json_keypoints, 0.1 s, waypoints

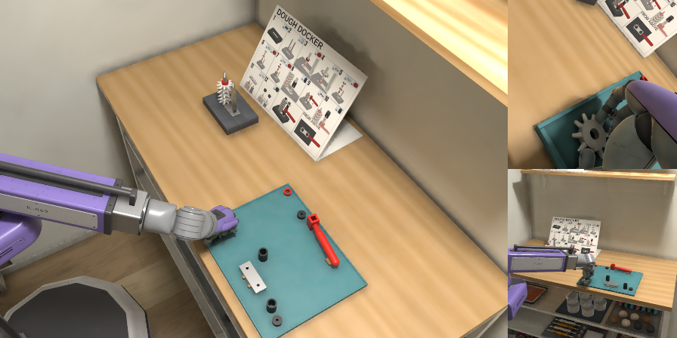R 475 -366 5, 0 0 -100, 99 16 0, 16, tips 17 23 104, 17 73 105, 7 34 81, -8 30 73, -18 31 65. Base. Camera 29 -940 1172, 45 44 -78, 70 -71 0
{"arm": {"points": [474.5, -365.5, 125.1, 457.4, -368.7, 5.0, 492.7, -362.9, 5.1], "thumb": [17.0, 22.8, 104.4], "index": [17.3, 72.9, 105.1], "middle": [6.8, 34.1, 81.0], "ring": [-8.1, 29.9, 73.0], "little": [-17.6, 31.3, 65.1]}, "base": [0.0, 0.0, 0.000]}

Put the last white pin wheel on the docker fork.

{"arm": {"points": [475.2, -365.6, 129.6, 465.2, -367.6, 9.6, 485.1, -364.5, 9.6], "thumb": [17.6, 26.3, 103.6], "index": [17.8, 69.5, 104.7], "middle": [6.8, 33.2, 78.6], "ring": [-8.3, 29.6, 71.4], "little": [-16.9, 31.6, 64.7]}}
